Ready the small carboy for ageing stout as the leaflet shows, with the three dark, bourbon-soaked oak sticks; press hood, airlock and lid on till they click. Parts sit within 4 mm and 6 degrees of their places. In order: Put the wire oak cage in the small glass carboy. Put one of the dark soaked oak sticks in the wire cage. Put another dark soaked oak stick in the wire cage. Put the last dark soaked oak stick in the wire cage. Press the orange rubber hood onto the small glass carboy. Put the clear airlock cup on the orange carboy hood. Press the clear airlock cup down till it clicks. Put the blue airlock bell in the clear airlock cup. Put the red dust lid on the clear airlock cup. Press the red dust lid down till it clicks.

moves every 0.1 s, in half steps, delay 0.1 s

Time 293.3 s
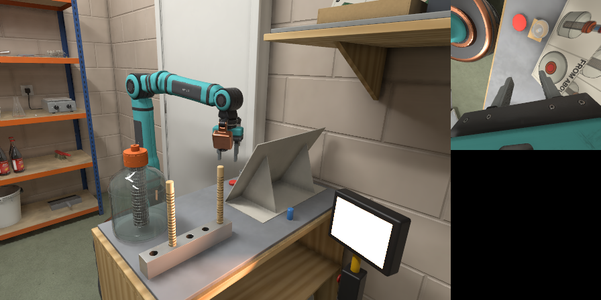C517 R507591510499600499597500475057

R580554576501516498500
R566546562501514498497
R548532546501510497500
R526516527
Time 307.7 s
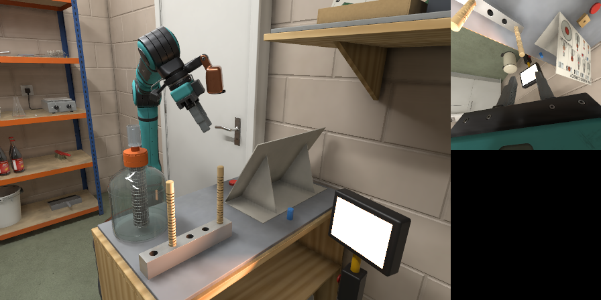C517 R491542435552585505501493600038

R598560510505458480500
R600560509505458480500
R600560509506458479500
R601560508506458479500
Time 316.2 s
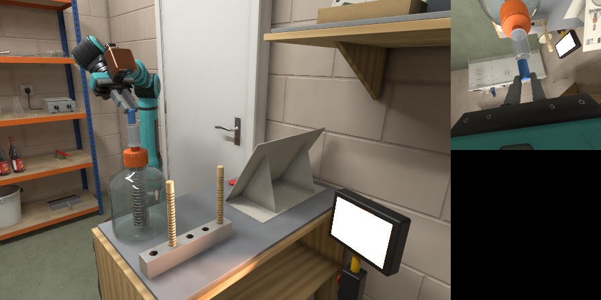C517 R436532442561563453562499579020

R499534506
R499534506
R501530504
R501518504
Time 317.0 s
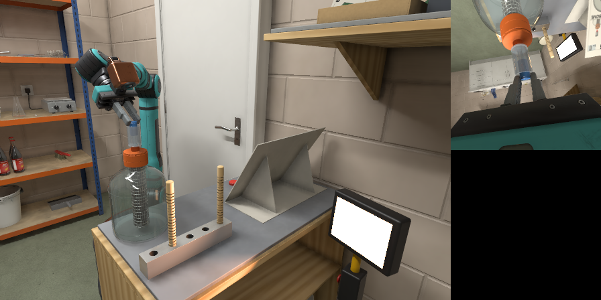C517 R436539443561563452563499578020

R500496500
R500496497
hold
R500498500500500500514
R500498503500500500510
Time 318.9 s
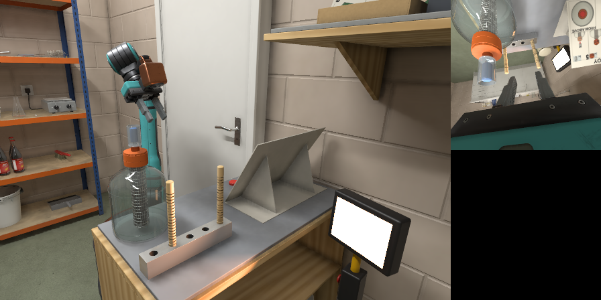C517 R451542460551576459565498576039

R565580584514502517500
R565580584514502517504
R565580584515504517500
R565578582516504515500
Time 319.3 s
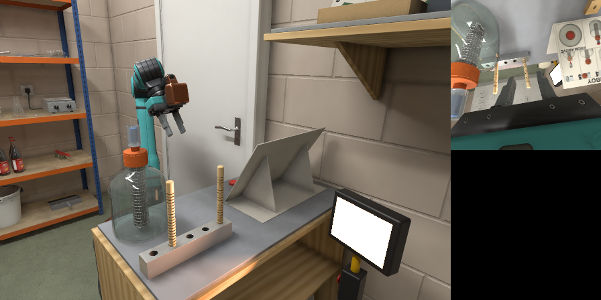C517 R464558476541585465567498574043

R564578583516504515500
R562578582516502515505
R562582584515502516500
R564582583515502516500
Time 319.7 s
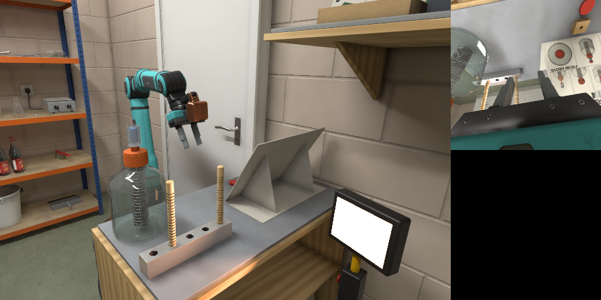C517 R476572491531591473569498572048

R564582582515504516500
R566580581515504516505
R565578581515504516500
R565576582517502514500
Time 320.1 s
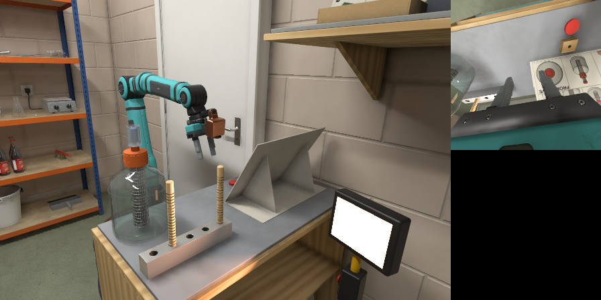C517 R487587505521596480571499571053

R561576580517502514500
R560578582517502514504
R562576580516504515500
R563576578516504515500
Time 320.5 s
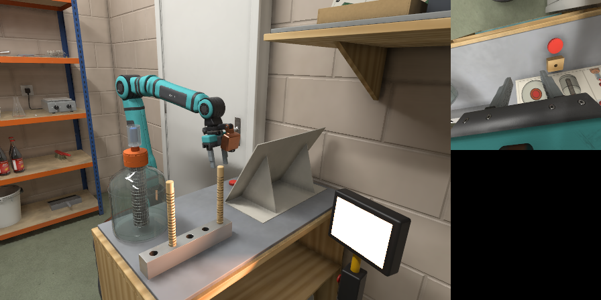C517 R498601519512599489572499569057

R564576578516504515500
R560572576516504515503
R549558565513502512500
R537542548510502509500
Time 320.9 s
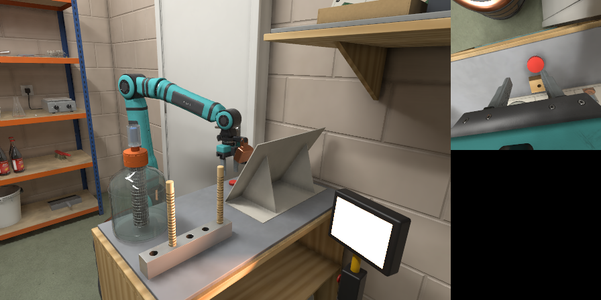C517 R508613530503600496574501567060

R521522527
hold
hold
R499498501501500499500
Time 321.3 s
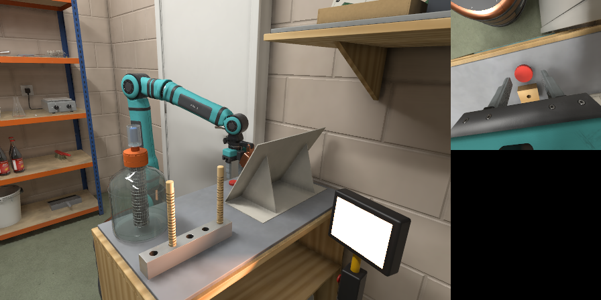C517 R512617535499600499574501567060

hold
R497500500
R496514496
R494530492
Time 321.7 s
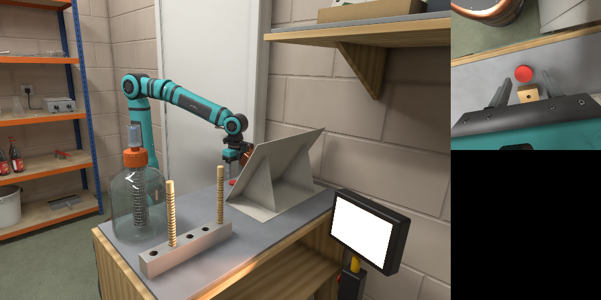C517 R512617535500600500574500567060

R494540492
R496536496
R497524500
hold
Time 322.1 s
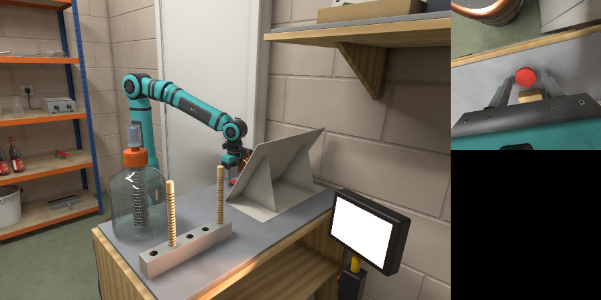C517 R511624534500600500574500567060

hold
hold
R497498500500500500471
hold
hold
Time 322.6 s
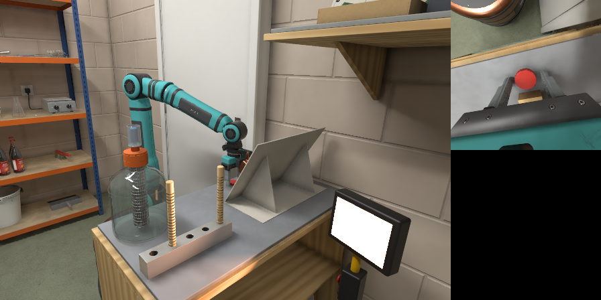C517 R511625534500600500574500567048

hold
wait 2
R500486500
R500470500
R500458500
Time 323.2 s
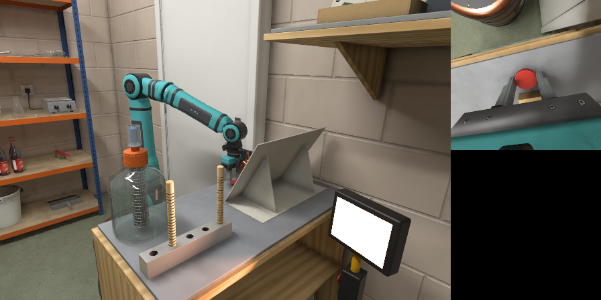C517 R511624534500600500574500567042

R499458501
R499468501
hold
R500492500
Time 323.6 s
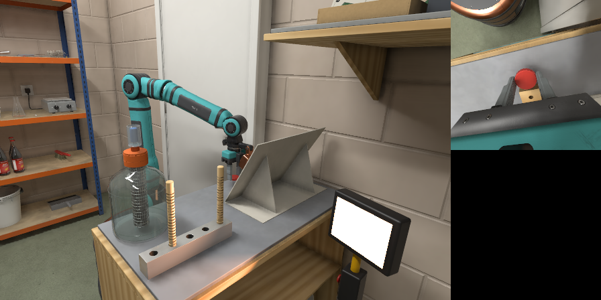C517 R511617534500600500574500567042

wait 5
R497498500
hold
hold
hold
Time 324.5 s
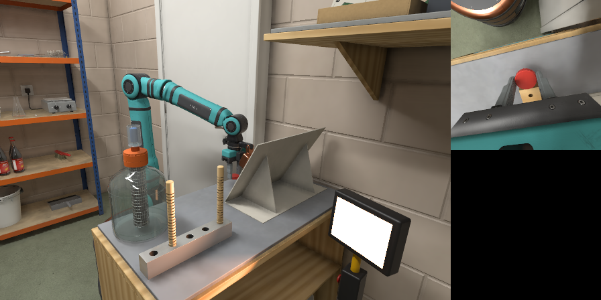C517 R511617534500600500574500567042

R496472499500502500500
R491442495500506500500
R482408484500510500500
R471388469499512499500
R456386450500512500500
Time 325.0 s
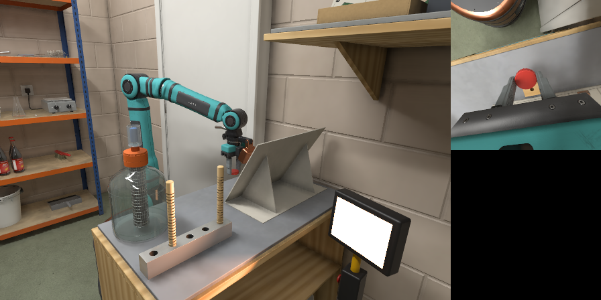C517 R510609533500600500576500565042

R444396436500512500500
R436412423500512500500
R429422415499512502500
R426428411499512502500
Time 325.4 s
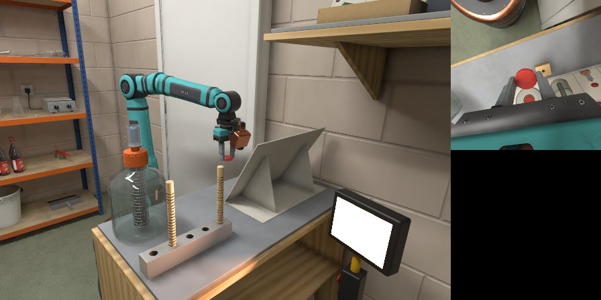C517 R500589520501600500581499558042

R424428410499512502500
R422428411499512502500
R421428413499512502500
R422428414499512502500
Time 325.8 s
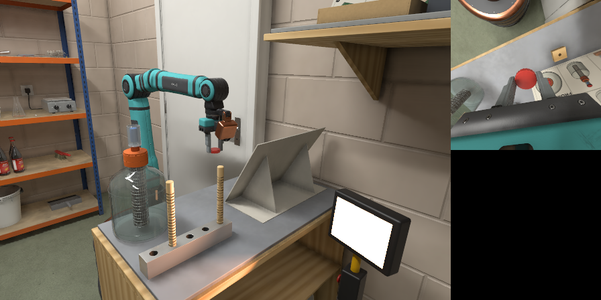C517 R489578507501600500585499553042

R421428413499512502500
R420428410499512502500
R420430408499512502500
R420430408499512502500
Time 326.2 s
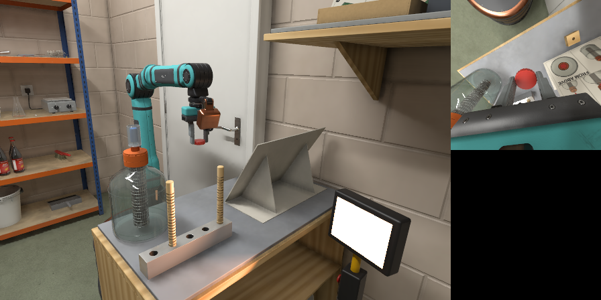C517 R474564489501600500589499546042

R420428409499512502500
R422426414499512502500
R423426414499512502500
R422426414499512502500
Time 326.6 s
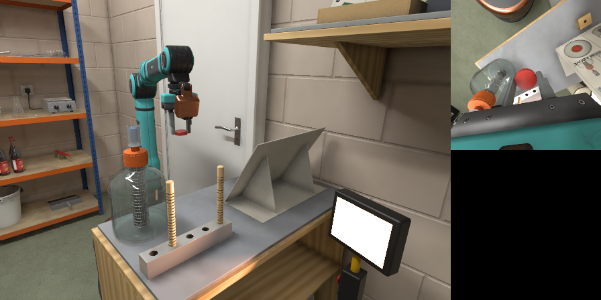C517 R462553475501600500592499540042

R420426411499512502500
R422426409499512502500
R424430410499514502500
R426452409499516502500
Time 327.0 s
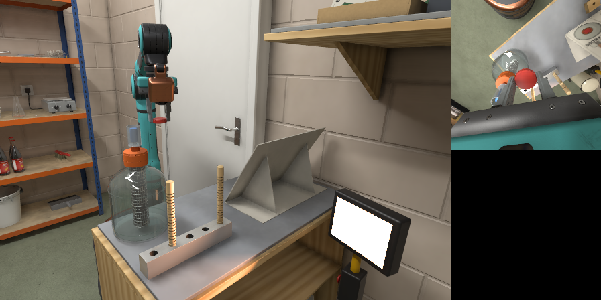C517 R447538458501600500595499532042

R430478412499516502500
R446512436499514502500
R468534465499510502500
R488530489
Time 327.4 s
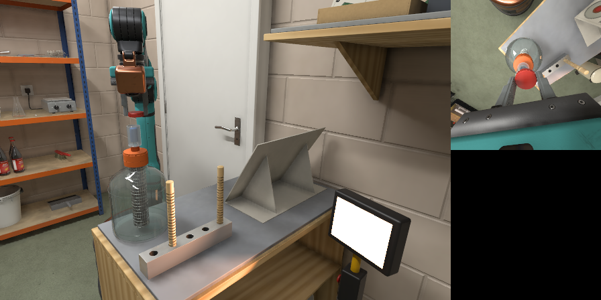C517 R436536444500600501597500523042

R498516500
hold
hold
hold
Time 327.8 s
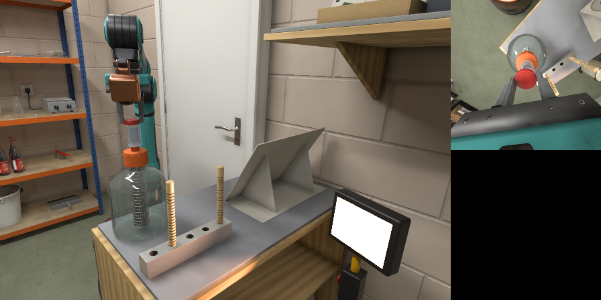C517 R435539443500600500598500522042

hold
hold
R501496504
R503496505
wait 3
R501502504
R501504506
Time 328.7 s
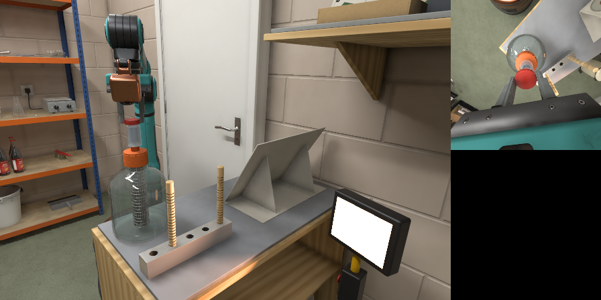C517 R435539443500600500598500522042

hold
hold
hold
R501500504
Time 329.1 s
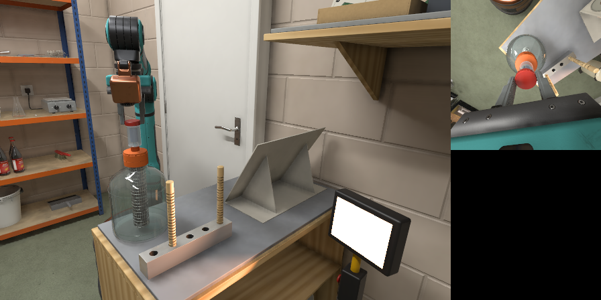C517 R435540443500600500598500522042

R503500505
hold
hold
hold
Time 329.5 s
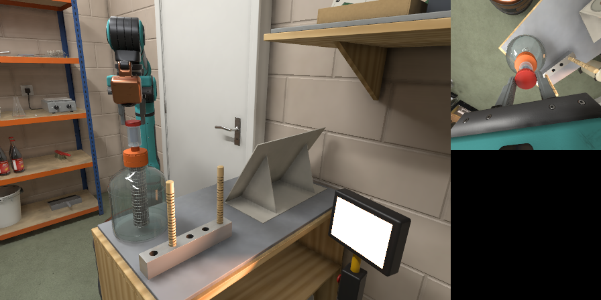C517 R436540444500600500598500522042

R500498502
hold
hold
R500506502
R499512504
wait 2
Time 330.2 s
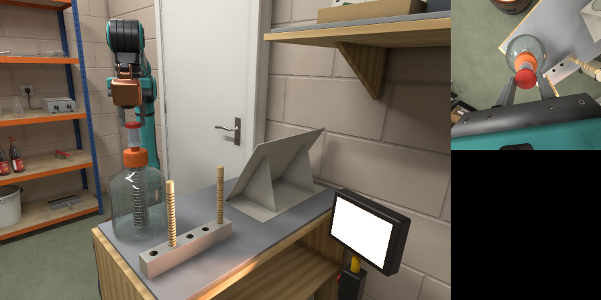C517 R435542444499600500598500522042

hold
R502498502500500500514
hold
hold
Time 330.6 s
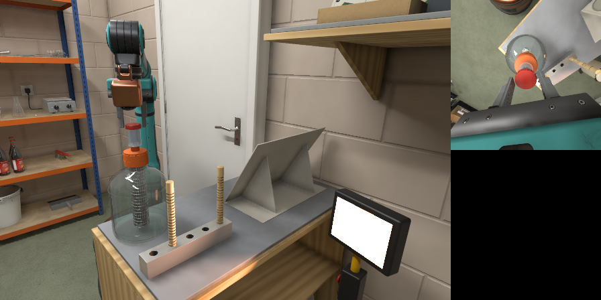C517 R436542443500600500598500522056

hold
R499494504
R499480504
R499468506
R499470506
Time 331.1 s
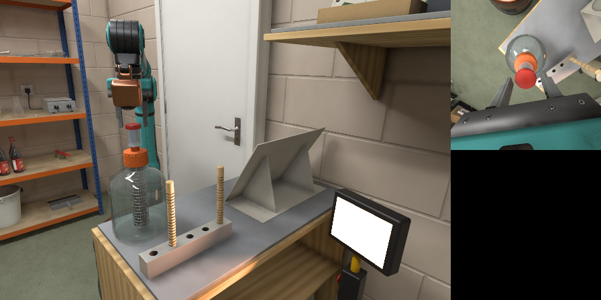C517 R435541443500600500598500522056

hold
hold
hold
R502498502498500500460
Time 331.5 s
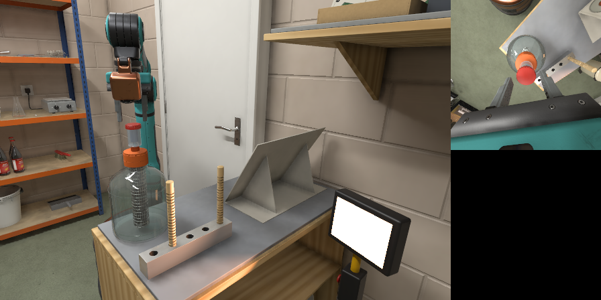C517 R435538444500600500598500522056

R501498504498500500460
R501496504500500500460
R499496504500500500475
hold
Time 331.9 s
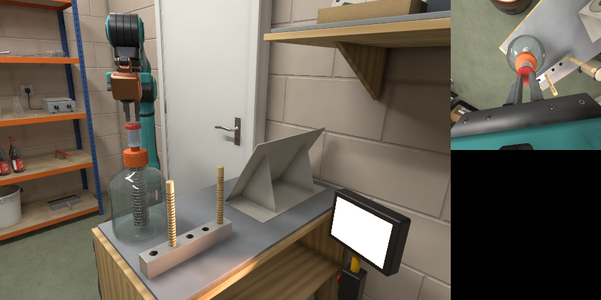C517 R435538444500600500598500522000

hold
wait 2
R502510500
R503522497
R503520497
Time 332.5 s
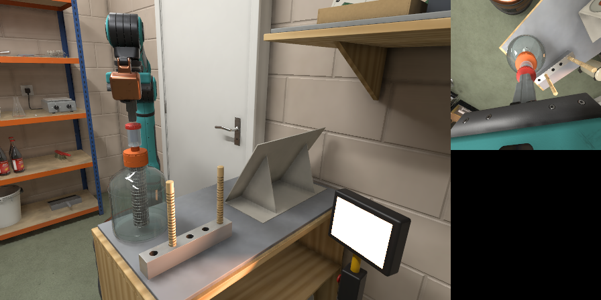C517 R435539444500600500598500522000

hold
R500506500
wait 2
R498476508
R493448515500500500530
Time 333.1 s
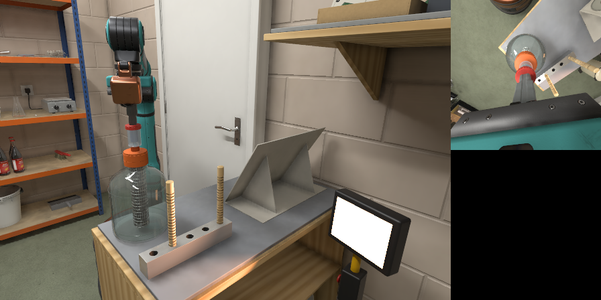C517 R436540443500600500598500522000

R460438516
R423450514500500500540
R394464507500502500540
R382468505500500500540
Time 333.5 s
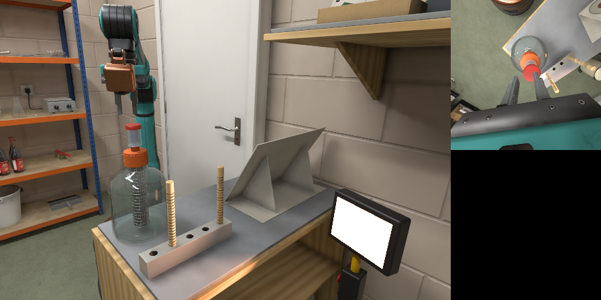C517 R430532445500600500598500522039

R381470502500500500536
R385474502500500502532
R403478503
R425480504500500502500
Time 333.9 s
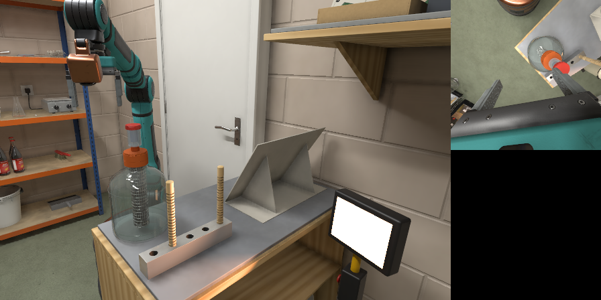C517 R407527445500600500598500521110

R456486503
hold
hold
R499498504
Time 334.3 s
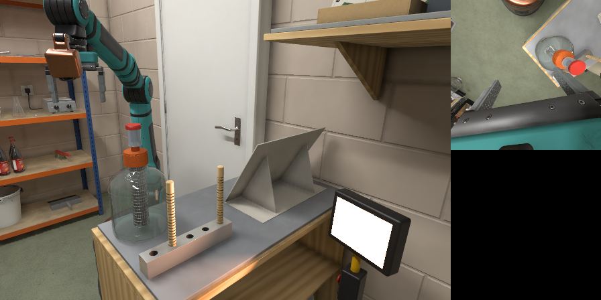C517 R399526445500600500598500521110

hold
hold
hold
hold
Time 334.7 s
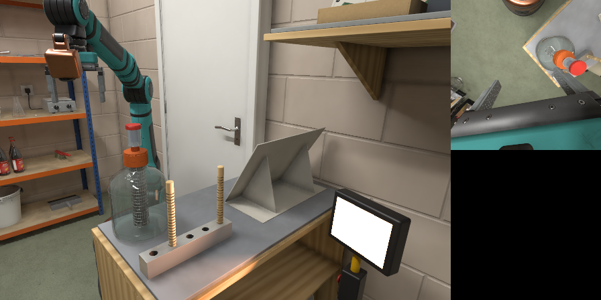C517 R399526445500600500598500521110

hold
hold
hold
hold
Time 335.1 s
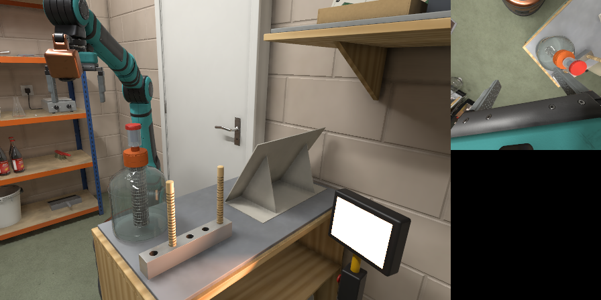C517 R399526445500600500598500521110

done
